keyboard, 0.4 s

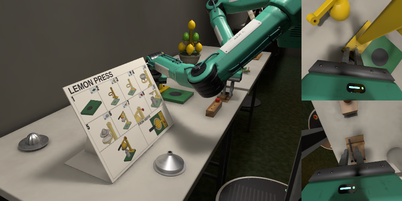R 391 465 1214, 0 100 0, -86 0 50, 22. L 21 458 1244, -2 86 52, 100 0 4, 16. Base. Camera 500, 0 39 92, 100 0 0

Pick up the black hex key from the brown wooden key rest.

R> f9
